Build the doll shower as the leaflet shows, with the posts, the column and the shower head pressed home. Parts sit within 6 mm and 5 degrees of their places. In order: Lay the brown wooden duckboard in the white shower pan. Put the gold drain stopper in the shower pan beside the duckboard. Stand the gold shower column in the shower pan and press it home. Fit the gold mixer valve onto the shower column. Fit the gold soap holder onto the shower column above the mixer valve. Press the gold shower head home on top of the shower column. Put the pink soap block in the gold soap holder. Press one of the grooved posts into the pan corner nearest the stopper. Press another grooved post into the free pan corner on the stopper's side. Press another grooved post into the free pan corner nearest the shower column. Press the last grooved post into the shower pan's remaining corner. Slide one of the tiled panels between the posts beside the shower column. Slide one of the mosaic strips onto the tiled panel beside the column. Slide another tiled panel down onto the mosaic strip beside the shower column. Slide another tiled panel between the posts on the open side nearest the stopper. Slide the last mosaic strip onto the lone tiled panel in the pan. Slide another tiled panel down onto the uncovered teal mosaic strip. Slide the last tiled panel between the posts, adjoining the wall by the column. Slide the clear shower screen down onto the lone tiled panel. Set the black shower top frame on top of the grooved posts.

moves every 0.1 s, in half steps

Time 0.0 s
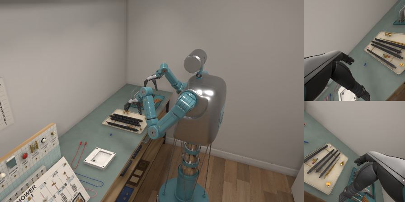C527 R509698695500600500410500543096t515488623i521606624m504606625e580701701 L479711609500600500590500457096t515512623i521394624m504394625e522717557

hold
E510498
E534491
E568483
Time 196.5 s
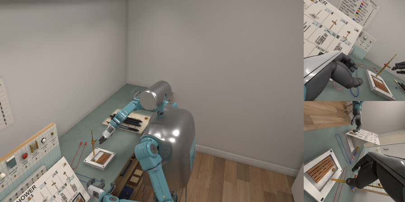C527 R430742555449584519465500406014t515526625i515568626m506544574e489706635 L437755481495526596600500505031t515477625i521430625m504430625e536751438

E406523
E435516
hold
hold
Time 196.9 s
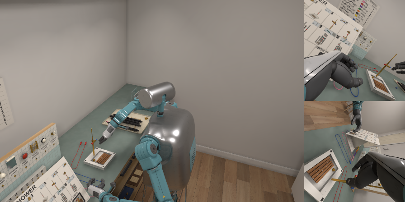C527 R430742555449584519465500406014t515526625i515568626m506544574e489706635 L438755481495526596600500505031t515477625i521430625m504430625e536751438

hold
hold
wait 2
R503502511499502499500
R507504525498506496500
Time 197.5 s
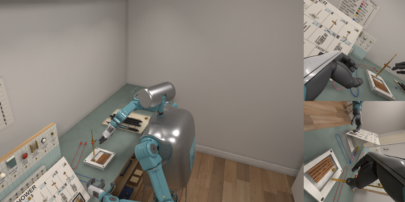C527 R430742556449584519465500406014t515526625i515568626m506544574e489706636 L437755481495526596600500505031t515477625i521430625m504430625e536751438

R509506544497510494500
R512508560495514493500
R517510579495520490500
R519512591497522489500e559492551
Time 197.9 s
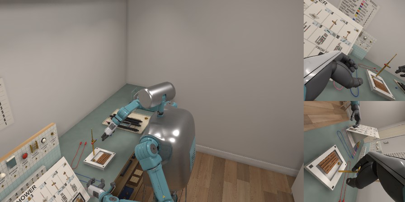C527 R433744568456587521455499411014t515526625i515568626m506544574e497707643 L437755481495526596600500505031t515477625i521430625m504430625e536751438

R520514594495524490500
R518512590494528492500
R516512583494530492500
R513510577495532493500
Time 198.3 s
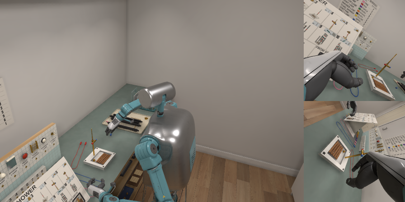C527 R437746588466591525438499421014t515526625i515568626m506544574e511706653 L438755481495526596600500505031t515477625i521430625m504430625e536751438

R509510573497534494500
R506510568497536497500
R504510566496538499500
R506510565496538499500e529496513
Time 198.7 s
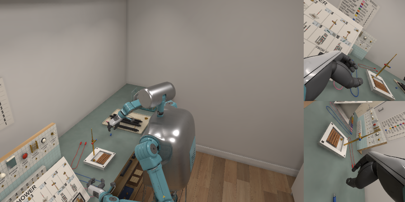C527 R439749603476592530420499440014t515526625i515568626m506544574e519706656 L437755481495526596600500505031t515477625i521430625m504430625e536751438

R504510566497538497500
R503510568497538497500
R504512566497538497500
R506512568496538499500
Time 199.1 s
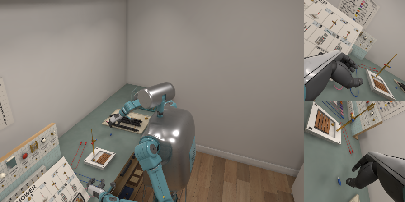C527 R441751617487594532406499465014t515526625i515568626m506544574e524706658 L438755481495526596600500505031t515477625i521430625m504430625e536751438

R506512565496538499500
R506512565497538497500
R506510568497538497500
R509510568499538499500
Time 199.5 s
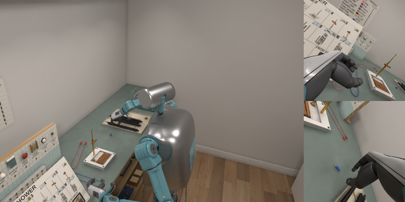C527 R442753631497595532400500492014t515526625i515568626m506544574e528706659 L437755481495526596600500505031t515477625i521430625m504430625e536751438

R514510565499538499500
R522508561500536497500t500499500i500501500e516490504
R532506557503536497500
R539502555503538497500t500498500i500502500
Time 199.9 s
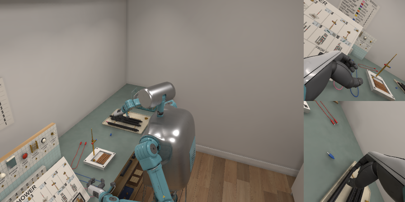C527 R447755645507595531402501520015t515526625i516568626m506544574e532705660 L437755481495526596600500505031t515477625i521430625m504430625e536751438

R546502553503538497500
R547500552504538496500t500498500
R547502552504538496500
R546502553504538496500t500498500i500502500
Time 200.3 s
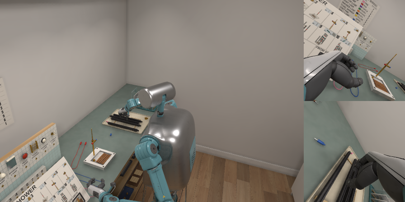C527 R458755656518594529411503546018t515524625i516570626m506544574e537704661 L438755481495526596600500505031t515477625i521430625m504430625e536751438

R548502555504538496500
R548500555507536495500
R546502553507536495500t500499500
R547502552504538496500t500498500i499502500
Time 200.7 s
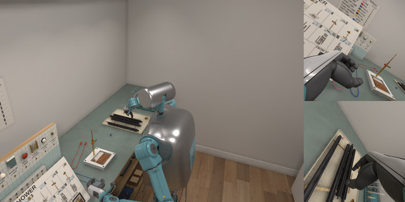C527 R468756667528592526427503569020t515522625i516571626m506544574e542703662 L438755481495526596600500505031t515477625i521430625m504430625e536751438

R549502553504538496500
R549502553504538496500
R548502555504538496500t500499500i500501500
R546502553504536496500t500498500i500501500
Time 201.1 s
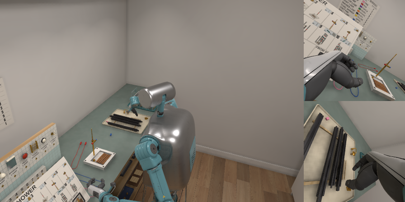C527 R479756679538591519450503587022t515521625i515573626m506544574e545702662 L438755481495526596600500505031t515477625i521430625m504430625e536751438

R546502553504536496500i500501500
R546502553504536496500i500501500e507490501
R545506549504532498500t500499500i500501500
R541512544504526498500
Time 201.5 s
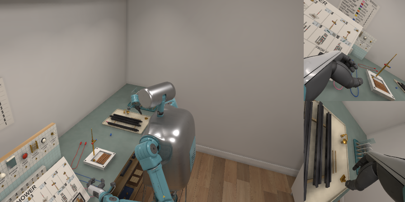C527 R489757689544589511474501596024t515519625i515574626m506544574e547700662 L437755481495526596600500505031t515477625i521430625m504430625e536751438

R537520537503520497500
R534526531501512499500
R529532524501506499500
R528534520
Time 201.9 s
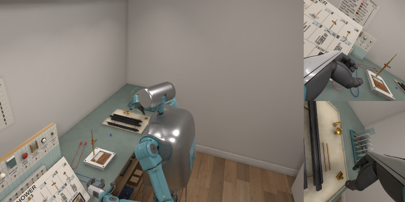C527 R496761696546589507484501599025t515519625i515575626m506544574e549701662 L437755481495526596600500505031t515477625i521430625m504430625e536751438

R523532516
R520526513
R515518511
R509512508
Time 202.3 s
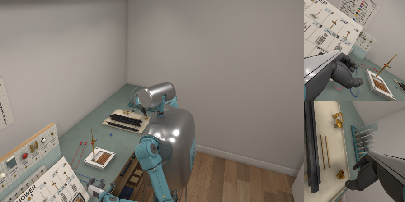C527 R501768699546589507484500599025t515519625i515575626m506544574e552701662 L438755481495526596600500505031t515477625i521430625m504430625e536751438

R503506503
hold
hold
hold
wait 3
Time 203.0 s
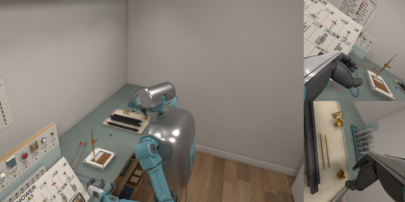C527 R501768699546589507484500599025t515519625i515575626m506544574e552701662 L437755481495526596600500505031t515477625i521430625m504430625e536751438

R500508500
R500514500t500501500i500499500
R500524497
R500528497
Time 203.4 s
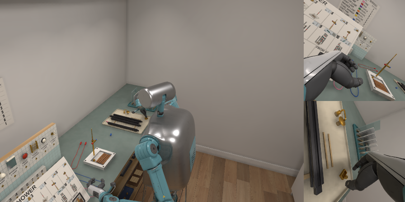C527 R501772699546588507484500599024t515520625i515574626m506544574e551702662 L437755481495526596600500505031t515477625i521430625m504430625e536751438

R500526497
R500518500
R500508500
hold
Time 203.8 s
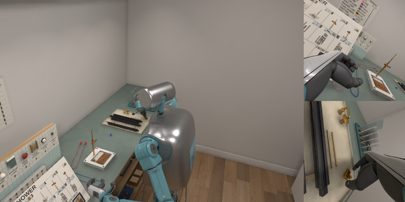C527 R501775699546588507484500599024t515520625i515574626m506544574e550704661 L437755481495526596600500505031t515477625i521430625m504430625e536751438

R499500499
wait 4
R501502501
R501504501
R501506501
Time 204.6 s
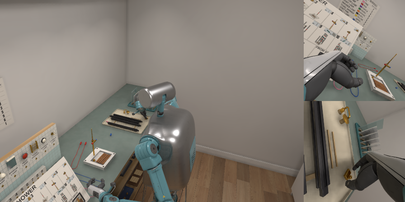C527 R501776699546589507484500599024t515520625i515574626m506544574e550704661 L438755481495526596600500505031t515477625i521430625m504430625e536751438

hold
R500504500
R500504500
R500504500
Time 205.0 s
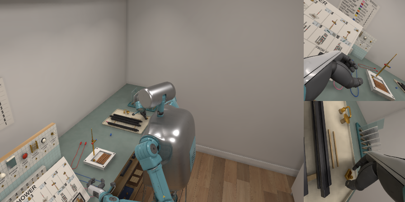C527 R501777699546589507484500599024t515520625i515574626m506544574e550704661 L437755481495526596600500505031t515477625i521430625m504430625e536751438

R500504500
R500506500
R501506501
R501504501
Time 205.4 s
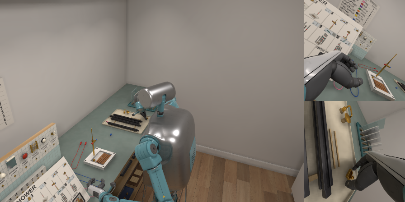C527 R501778699546589507484500599024t515520625i515574626m506544574e550705661 L437755481495526596600500505031t515477625i521430625m504430625e536751438

R501504501
hold
R500504500
R500504500
R500500500
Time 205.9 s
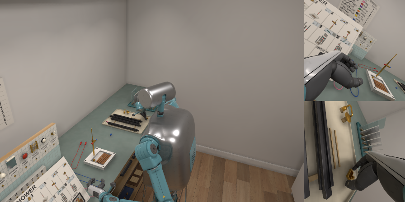C527 R501778699546589507484500599024t515520625i515574626m506544574e549705661 L437755481495526596600500505031t515477625i521430625m504430625e536751438

Rt501500500
Ri500499500
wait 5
R500502500t500501500
hold
Ri500498500
Rt500505500i500494500
R500504500
R500502500t500505500i500493500
Rt501505500i501493500
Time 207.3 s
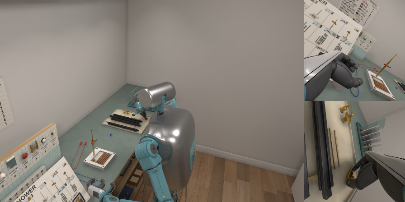C527 R501778699546589507484500599017t514524625i515569626m506544574e549705661 L438755481495526596600500505031t515477625i521430625m504430625e536751438

Rt501505500i501493500
Rt501501500i501496499
Rt501504499i501493498m500500498
Rm500500497
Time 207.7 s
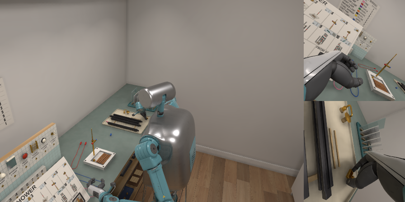C527 R501778699546589508484500599015t515525625i515566626m506544574e549705661 L438755481495526596600500505031t515477625i521430625m504430625e536751438

Rt501506499i501493499
Rm500500497
R500500500
Rm500500497
R500500500
R501498499
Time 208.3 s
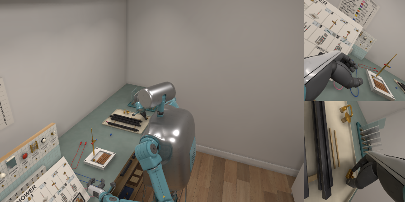C527 R501778699546589507484500599014t515525625i515566626m507544569e550705661 L438755481495526596600500505031t515477625i521430625m504430625e536751438

R500494500
R500492500
R500492500
R500494500t500504499i500495499
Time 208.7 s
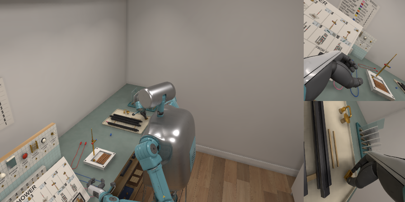C527 R501777699546589507484500599008t515529624i516562625m507544568e550704661 L438755481495526596600500505031t515477625i521430625m504430625e536751438

hold
hold
Rt500502500
Ri500499500
Rt500502501i500498501m500500506
